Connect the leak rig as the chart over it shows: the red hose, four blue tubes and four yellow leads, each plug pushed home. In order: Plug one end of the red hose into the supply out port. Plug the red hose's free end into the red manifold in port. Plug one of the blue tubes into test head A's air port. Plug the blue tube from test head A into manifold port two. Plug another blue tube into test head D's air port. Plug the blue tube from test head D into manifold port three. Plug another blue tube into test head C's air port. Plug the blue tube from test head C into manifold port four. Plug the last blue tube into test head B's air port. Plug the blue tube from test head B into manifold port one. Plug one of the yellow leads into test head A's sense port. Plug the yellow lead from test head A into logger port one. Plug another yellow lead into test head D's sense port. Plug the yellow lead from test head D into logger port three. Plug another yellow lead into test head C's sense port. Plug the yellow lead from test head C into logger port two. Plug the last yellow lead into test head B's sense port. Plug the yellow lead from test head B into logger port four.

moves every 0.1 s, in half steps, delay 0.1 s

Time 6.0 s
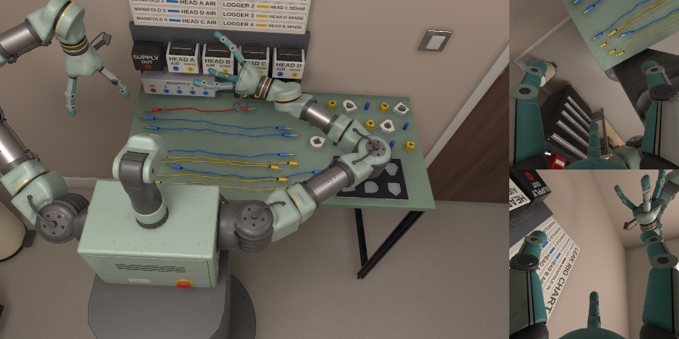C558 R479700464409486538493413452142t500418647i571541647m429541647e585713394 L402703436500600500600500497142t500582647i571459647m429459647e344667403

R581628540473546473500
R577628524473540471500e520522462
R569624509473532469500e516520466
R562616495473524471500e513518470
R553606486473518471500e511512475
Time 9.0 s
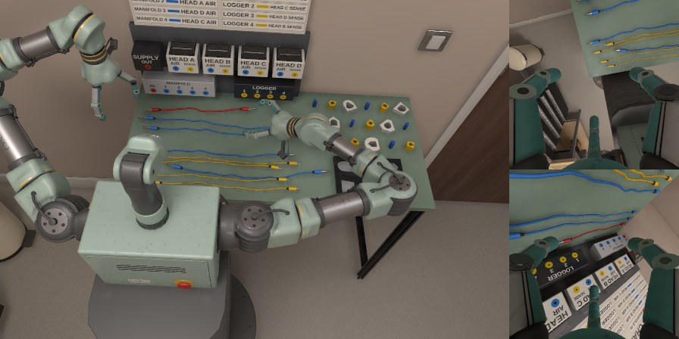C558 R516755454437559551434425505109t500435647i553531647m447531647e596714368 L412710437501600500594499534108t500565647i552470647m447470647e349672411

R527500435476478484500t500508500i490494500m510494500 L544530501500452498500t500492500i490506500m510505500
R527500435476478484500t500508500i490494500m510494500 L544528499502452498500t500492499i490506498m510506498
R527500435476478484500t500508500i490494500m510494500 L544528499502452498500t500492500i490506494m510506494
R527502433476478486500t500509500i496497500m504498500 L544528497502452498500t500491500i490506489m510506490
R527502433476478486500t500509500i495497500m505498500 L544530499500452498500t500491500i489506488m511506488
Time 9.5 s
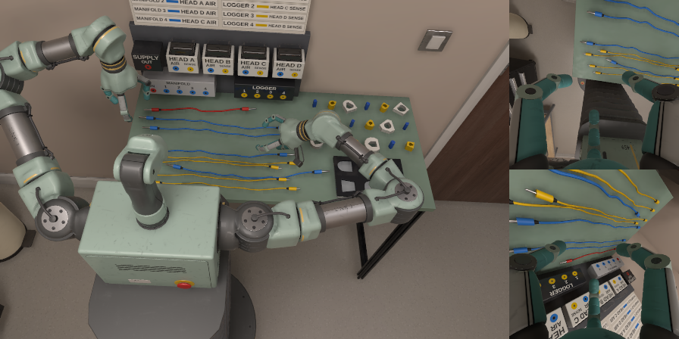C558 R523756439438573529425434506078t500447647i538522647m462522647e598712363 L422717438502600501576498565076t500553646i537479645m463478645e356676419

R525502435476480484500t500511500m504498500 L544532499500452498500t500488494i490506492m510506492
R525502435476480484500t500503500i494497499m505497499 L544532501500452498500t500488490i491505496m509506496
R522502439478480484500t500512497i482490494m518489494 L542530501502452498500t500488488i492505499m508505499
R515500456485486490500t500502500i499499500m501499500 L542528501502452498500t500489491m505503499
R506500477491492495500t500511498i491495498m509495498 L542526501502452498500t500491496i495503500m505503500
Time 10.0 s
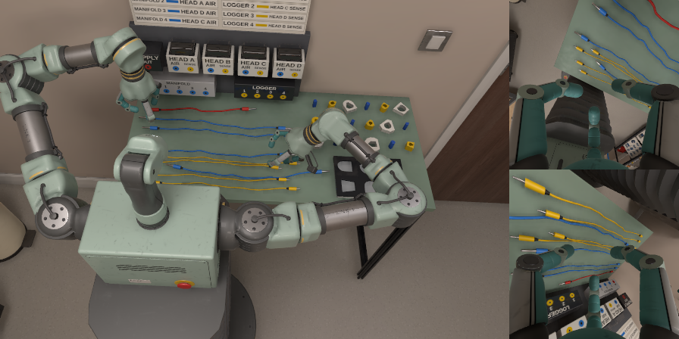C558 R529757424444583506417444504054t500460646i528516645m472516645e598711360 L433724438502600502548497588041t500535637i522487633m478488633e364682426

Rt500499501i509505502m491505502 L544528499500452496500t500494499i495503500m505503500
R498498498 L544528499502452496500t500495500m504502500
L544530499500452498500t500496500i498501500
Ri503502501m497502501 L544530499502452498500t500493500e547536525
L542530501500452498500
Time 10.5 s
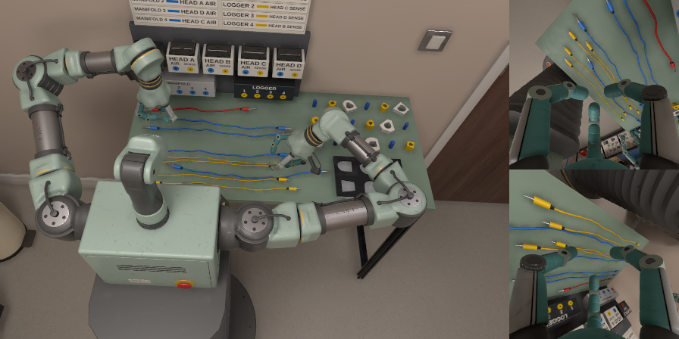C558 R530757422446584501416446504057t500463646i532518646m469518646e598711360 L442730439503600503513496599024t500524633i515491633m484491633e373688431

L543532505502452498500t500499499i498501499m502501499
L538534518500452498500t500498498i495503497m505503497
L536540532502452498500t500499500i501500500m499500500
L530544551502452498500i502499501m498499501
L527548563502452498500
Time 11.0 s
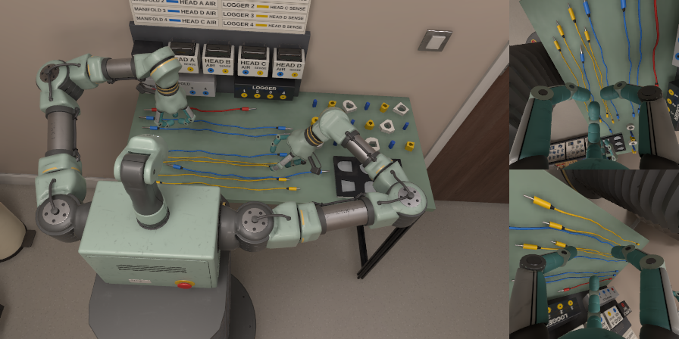C558 R530757422446584501416446504059t500463646i532519647m468519647e598711360 L451737441502600504480496598016t500519632i513493631m487493631e382695436

L524550576500452498500
L523552582502452498500
L521554586502452498500
L522554588502452498500
L524554588502454498500
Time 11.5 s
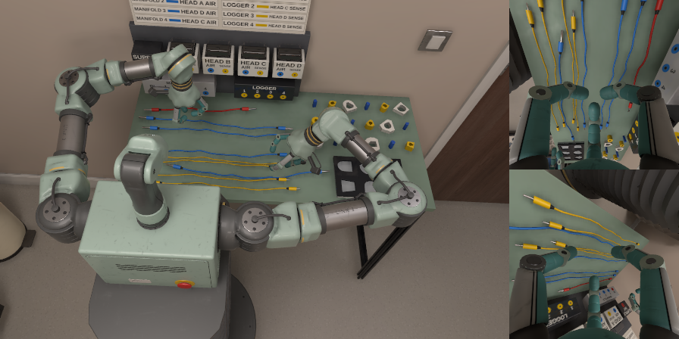C558 R530757422446584501416446504059t500463646i532519647m468519647e598711360 L457748457502600505446497584020t500518633i515491633m485491633e390703438

L523554586502454498500
L521558580504458498500
L516560571502464498500
L511568561502474500500
L506574554502482500500
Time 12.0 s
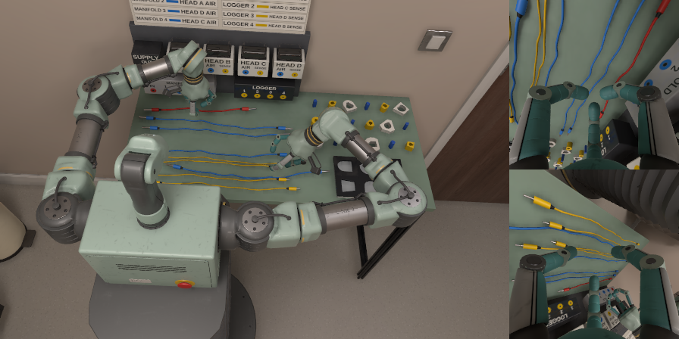C558 R530757422446584501416446504059t500463646i532519647m468519647e598711360 L463763477501600506419497559020t500518633i515491633m485491633e401712439

L501582546
L498582536
L496558521
L497528508
hold
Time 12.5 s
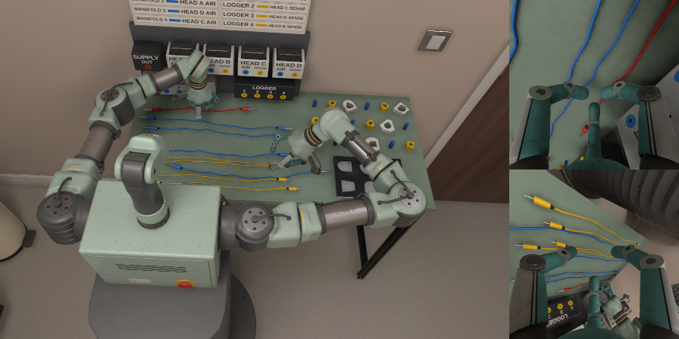C558 R530757422446584501416446504059t500463646i532519647m468519647e598711360 L464780487500600506415497552020t500518633i515491633m485491633e409722438

hold
hold
hold
hold
L496496496
L496494496
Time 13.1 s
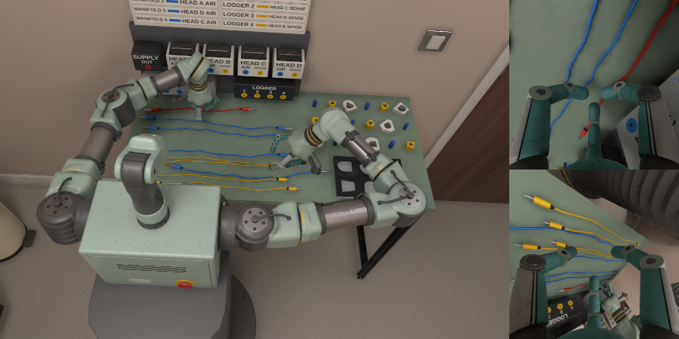C558 R530757422446584501416446504059t500463646i532519647m468519647e598711360 L464781488500600507415497552020t500518633i515491633m485491633e410722438

hold
hold
hold
L499496492498516500500t500504500i504498500m497498500e506504497
L499494488496532498500t500512500i511493500m489494500e504504500
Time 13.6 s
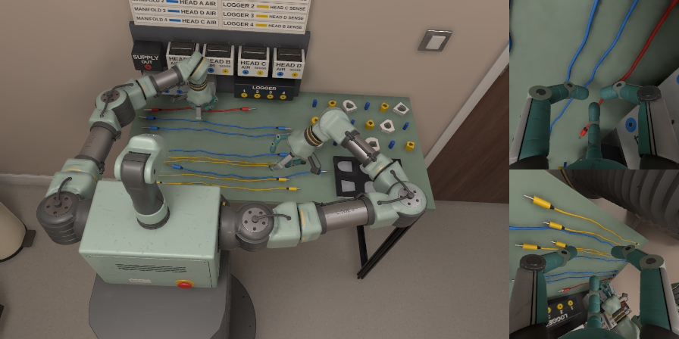C558 R530757422446584501416446504059t500463646i532519647m468519647e598711360 L463780488500600507415497552020t500518633i515491633m484491633e409722438

L500492486494542499500t500516504i517490508m483490508
L500492486494546499500t500519511i520488513m480488513
L500492486494546501500t500524513i523487512m477487512
L500492486494546501500t500528508i524486506m476486506
L501490488494546501500t500528503i524486502m476486502
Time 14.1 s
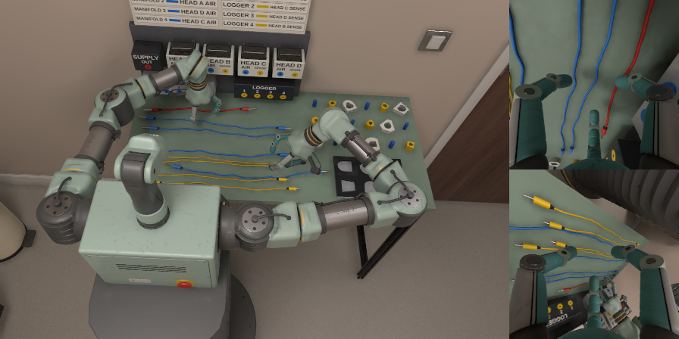C558 R530757422446584501416446504059t500463646i532519647m468519647e598711360 L464780485502600502436500577081t500548645i543476646m458476646e409722438

L501488488494546499500t500528500i523486500m476486500
L501490488494548499500t500517500i517490499m483490499
L499492486494548499500
L499492486494546499500t500506500
L499492486494546499500t500504499
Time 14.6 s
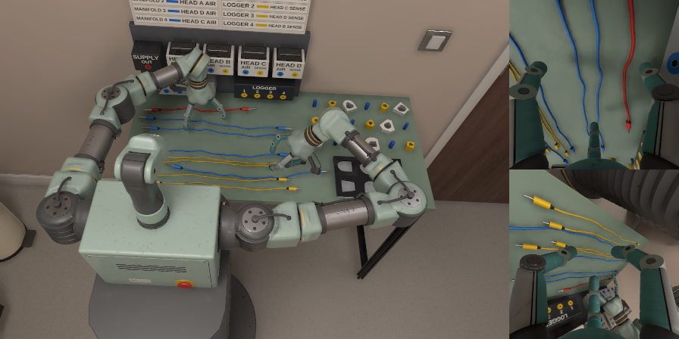C558 R530757422446584501416446504059t500463646i532519647m468519647e598711360 L465778483502600496467504594142t500579647i571459646m429459646e410719438

L499492488494544501500t500501499
L499496490494540501500
L500506496496534500500
L498516500496526498500
L499528506498516500500
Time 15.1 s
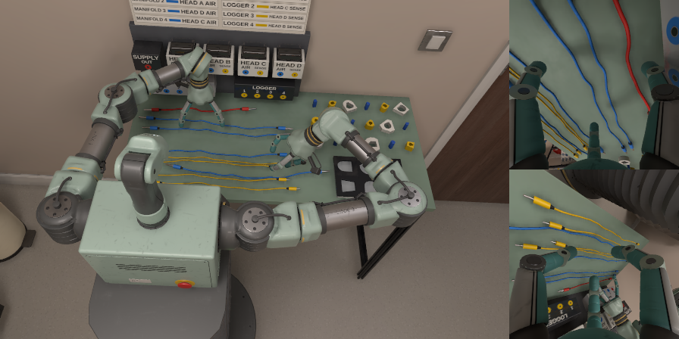C558 R530757422446584501416446504059t500463646i532519647m468519647e598711360 L465778482500600492497508600142t500582646i571459646m429459646e412717438

L499534506500508500500
L498536504
L498532498
L498520482
L497508468
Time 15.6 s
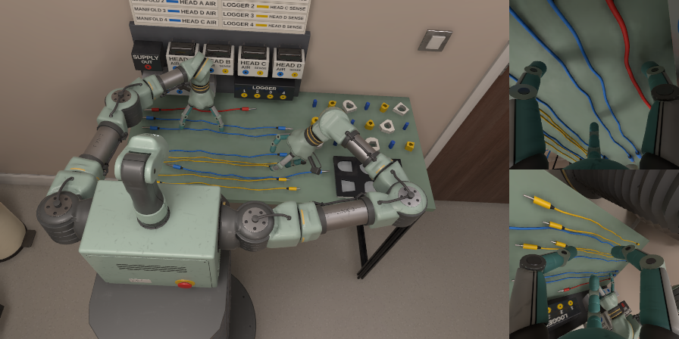C558 R530757422446584501416446504059t500463646i532519647m468519647e598711360 L465786483500600491502509600142t500582646i571459646m429459646e416721437

L496500458
L493498454
L495498452
L497494454
L499480470498498500500
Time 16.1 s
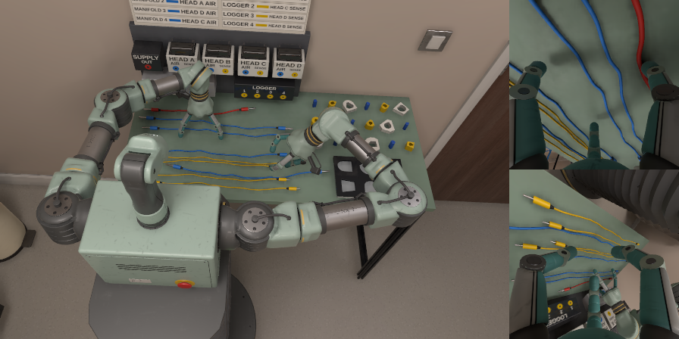C558 R530757422446584501416446504059t500463646i532519647m468519647e598711360 L465787475500600492502508600142t500582646i571459646m429459646e408722438

L501466490500494500500t500495500i496503500m504502500
L499462508502486500500t500487500i489507500m511506500e506488499
L498468514502476500500t500488500i489506500m511506500
L498480516502468500500t500491500i490506500m510506500
L498490518504462500500t500494500i490506500m510506500
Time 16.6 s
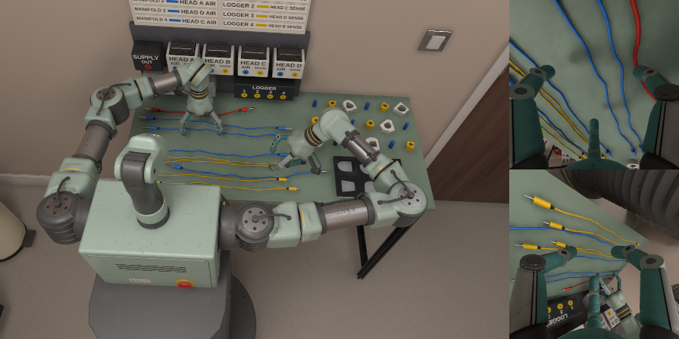C558 R530757422446584501416446504059t500463646i532519647m468519647e598711360 L465781474500600492495508600125t500570646i561465647m439464647e406720439

L498494518506458499500t500495500i490506500m510506500
L498498518506456499500t500495500i490506500m510506500
L498498518506456499500t500494500i490506500m510506500
L498500518506458501500t500492500i490506500m510506500
L498498520508458501500t500491500i490506497m510506497
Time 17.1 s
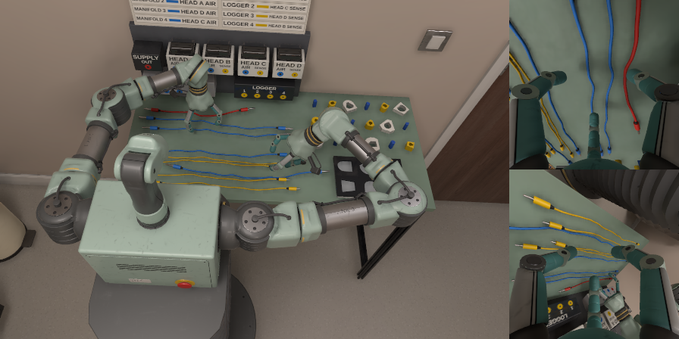C558 R530757422446584501416446504059t500463646i532519647m468519647e598711360 L465780479502600496461504592093t500560647i545474647m455474647e407721439

L500496520508456501500t500491500i490506493m510506493
L498496520508456499500t500491500i489506489m511506489
L498496518506456499500t500491500i489506489m511506489
L498498518506456499500t500488493i490506493m510506493
L498498518506456499500t500488490i491505497m509505497
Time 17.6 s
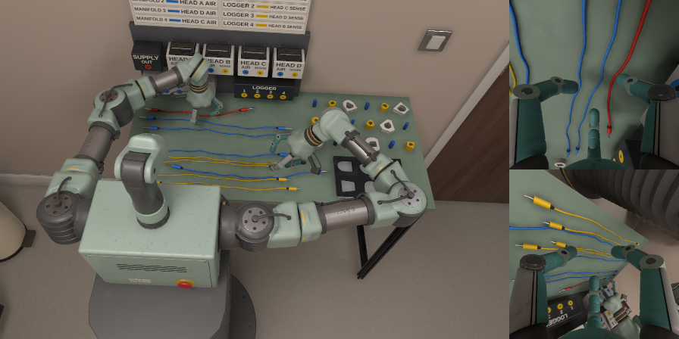C558 R530757422446584501416446504059t500463646i532519647m468519647e598711360 L465780484502600502433500575057t500545646i528484634m472484634e408722438

L498498518506456501500t500488488i491505499m509505499
L498498518506460501500t500489492i495503499m505503499
L499498512504472500500t500492496i495503500m505503500
L498498504t500494499i496502500m504502500
Lt500495500
